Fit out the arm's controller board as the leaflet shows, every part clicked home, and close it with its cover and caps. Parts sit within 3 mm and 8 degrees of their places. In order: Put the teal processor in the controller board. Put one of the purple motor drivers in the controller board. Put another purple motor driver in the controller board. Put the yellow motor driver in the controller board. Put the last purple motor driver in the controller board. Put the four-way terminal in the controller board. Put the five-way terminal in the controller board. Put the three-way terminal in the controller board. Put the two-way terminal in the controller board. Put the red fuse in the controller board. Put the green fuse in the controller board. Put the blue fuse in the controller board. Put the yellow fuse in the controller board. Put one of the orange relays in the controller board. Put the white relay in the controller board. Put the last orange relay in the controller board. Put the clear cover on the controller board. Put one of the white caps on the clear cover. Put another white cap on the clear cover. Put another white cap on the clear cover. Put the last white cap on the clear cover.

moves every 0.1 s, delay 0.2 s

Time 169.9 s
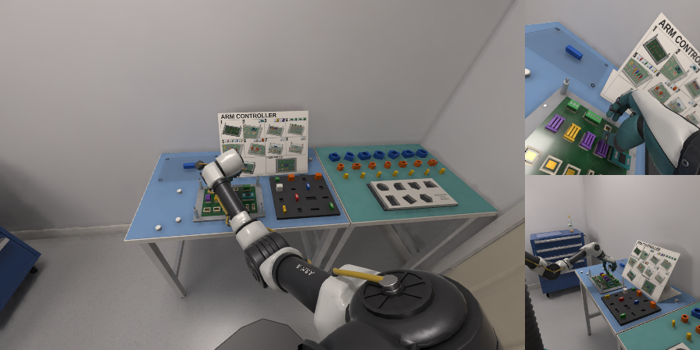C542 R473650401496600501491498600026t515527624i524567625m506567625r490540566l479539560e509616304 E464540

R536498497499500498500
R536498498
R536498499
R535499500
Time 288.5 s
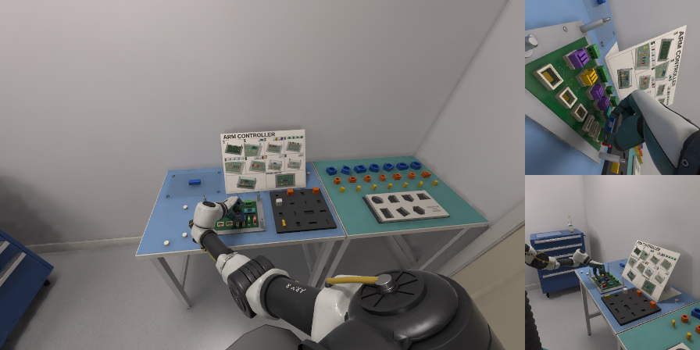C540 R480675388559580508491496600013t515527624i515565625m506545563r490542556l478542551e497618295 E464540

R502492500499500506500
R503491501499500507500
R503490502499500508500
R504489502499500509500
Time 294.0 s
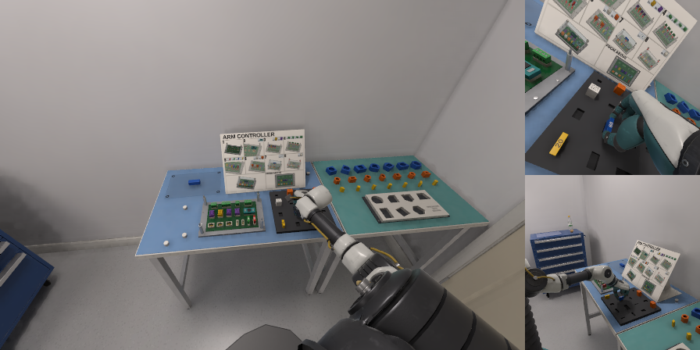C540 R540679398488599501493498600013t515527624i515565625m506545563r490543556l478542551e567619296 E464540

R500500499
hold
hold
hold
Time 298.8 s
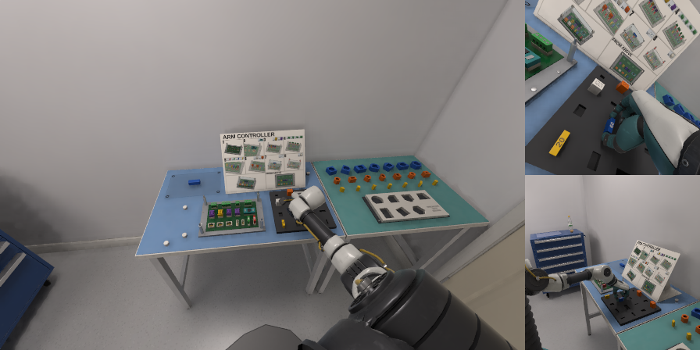C540 R540682399499600500491500600017t515524624i515569626m506543574r490540566l479539560e561621297 E464540

Rt501504499i501495499
Rt501511497i502488496m500500498r500501498l500500498
Rt502519494i503482493m500500497r500500497
Rt502521494i503480493m500500497l501500497
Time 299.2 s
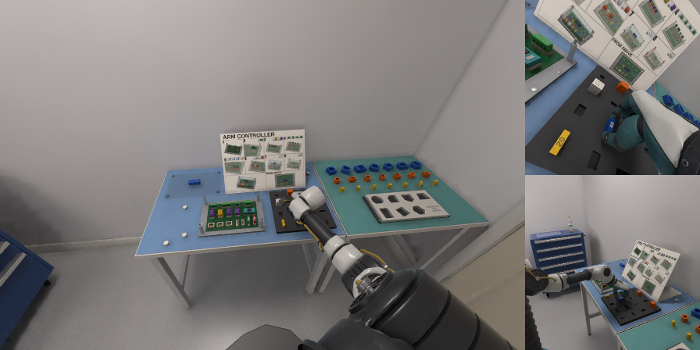C540 R540681399499600500491500600014t515526625i515565626m506543574r490540566l479539560e562621296 E464540

R499498499t501521494i503480493m500500497r500500497
Rm500500497r500500497l501501497
Rm500500497
Rm500500497r500500497l500500498
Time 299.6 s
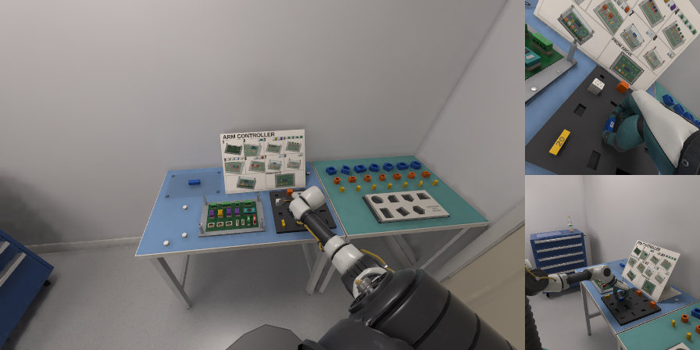C540 R540682398499600500491500600012t515527624i515564625m507543571r490540563l479539557e562621296 E464540

Rt502521493m500500497l500500498
R500497499
R500495499m500500497r500501498l500501498
R500494499
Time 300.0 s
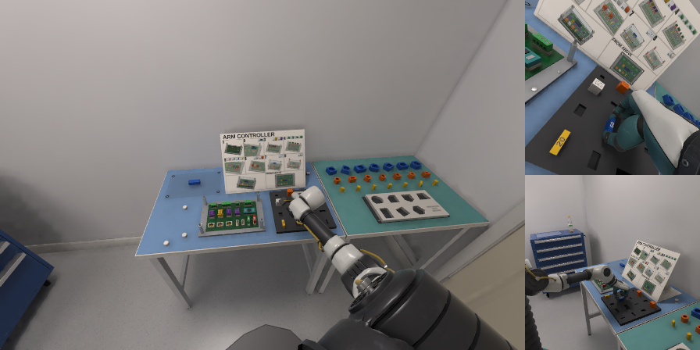C540 R540682399499600500491500600012t515527624i515564625m507544567r490540559l479540554e562621296 E464540

R499493499
R499493499t502520494m500501498r500501499l500501499
R500493499
R500494499
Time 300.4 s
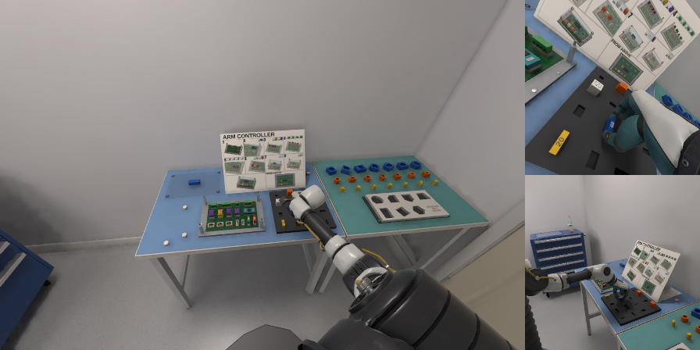C540 R540680399499600500491500600012t515527624i515564625m507544564r490541558l478541552e563621296 E464540

R499493500r500501499l500500499
R498490500
R497485501
R494482501
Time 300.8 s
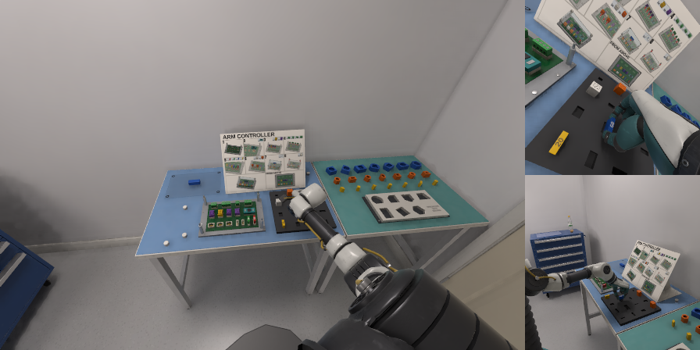C540 R540678399499600500491500600012t515527624i515564625m507545563r490542557l478542551e563621297 E464540

R488480501
R480484499
R470491498
R464496498
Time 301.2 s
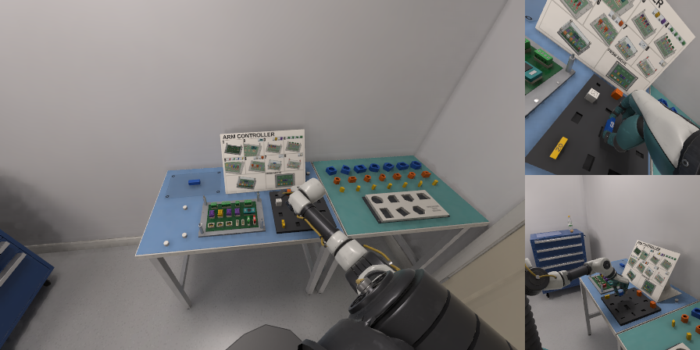C540 R538672399499600500491500600012t515527624i515564625m507545563r490542556l478542551e564620298 E464540

R462498498
R462498497
R462497497
R462497498500500499500
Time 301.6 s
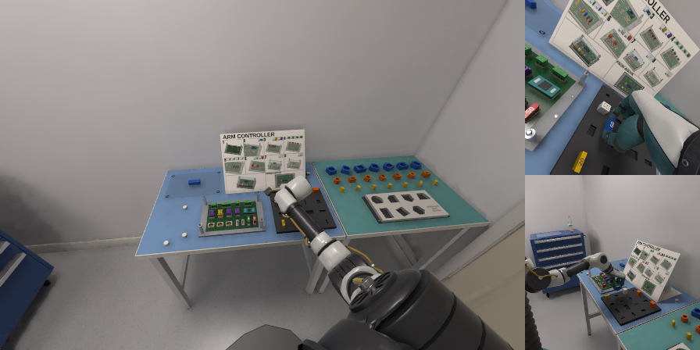C540 R525670399499600500491500600012t515527624i515564625m507545563r490542556l478542551e553623298 E464540

R462497498
R463497497
R464497494
R465497490
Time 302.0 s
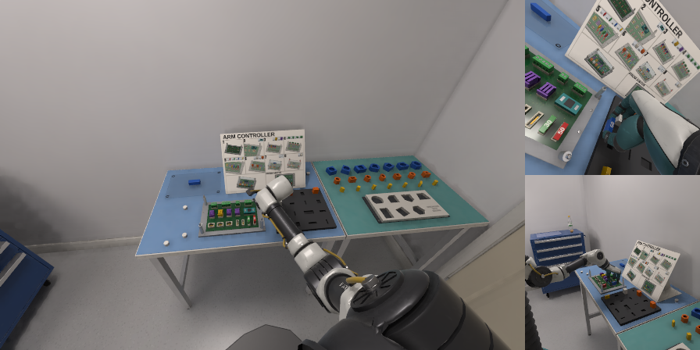C540 R509670399500600500491500600012t515527624i515564625m507545563r490542556l478542551e539626299 E464540

R466498484
R468500481
R469500479
R473502481
